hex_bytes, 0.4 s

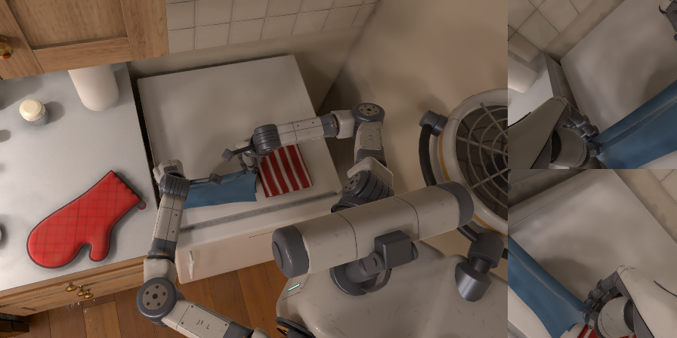R 143 1168 464, 17 91 -38, -38 42 82, 0, tips 16 43 122, 20 57 125, 4 54 124, -12 51 122, -28 53 109. L -56 1175 405, 3 99 -13, 24 -13 -96, 0, tips 14 -39 125, 21 -51 126, 4 -51 125, -13 -47 121, -28 -49 109. Camera 1252, 13 92 37, 99 -14 0

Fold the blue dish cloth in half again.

7EE8728017CA812811FE78008008008008008008008008008008008008008008007F979481282A808801FFF800800800800800800800800800800800800800800800
